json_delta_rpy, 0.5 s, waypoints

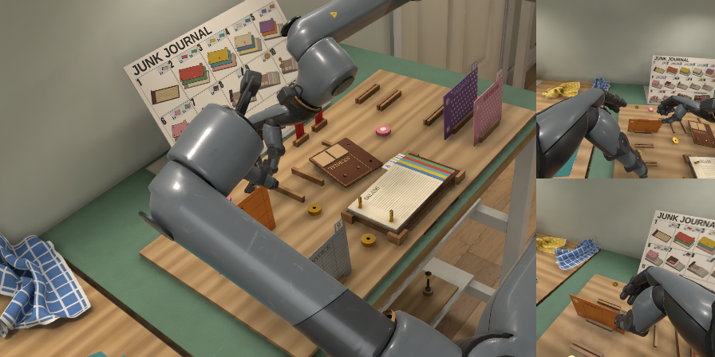R 597 203 946, 3 47 -88, 98 -18 -7, 27, tips 17 25 123, 25 69 124, 6 69 124, -15 69 121. L 503 377 1087, -2 -61 -79, -98 -12 12, 96, tips 17 13 122, 29 -106 123, 6 -107 125, -18 -107 121. Base. Camera 58 865 1581, 49 -63 -61, -84 -52 -14

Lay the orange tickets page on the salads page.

{"right": {"position": {"x": 1.5, "y": 16.1, "z": -34.0}, "rotation": {"roll": 0.1, "pitch": 0.0, "yaw": -0.2}, "grip": 0.16, "thumb": {"thumb_x": 0.1, "thumb_y": 5.2, "thumb_z": -0.6}, "index": {"index_x": 0.0, "index_y": -3.9, "index_z": -0.5}, "middle": {"middle_x": 0.0, "middle_y": -3.8, "middle_z": 0.2}, "ring": {"ring_x": 0.0, "ring_y": -2.3, "ring_z": 0.0}}, "left": {"position": {"x": 0.1, "y": -0.2, "z": 0.0}}}
